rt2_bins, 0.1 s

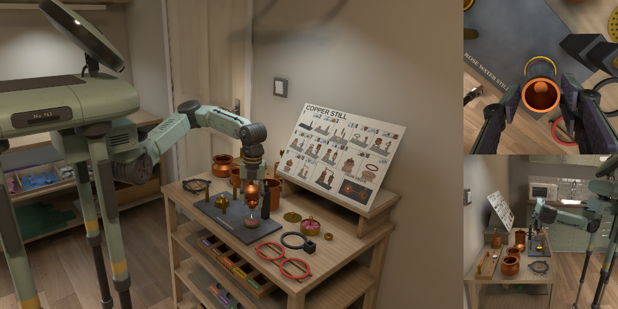R 565 -223 116, 0 -1 -100, 72 -70 1, 46. Base. Camera -121 -1011 715, 56 74 -38, 80 -61 0

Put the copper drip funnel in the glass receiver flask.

0 128 128 128 128 128 128 141 128 128 128
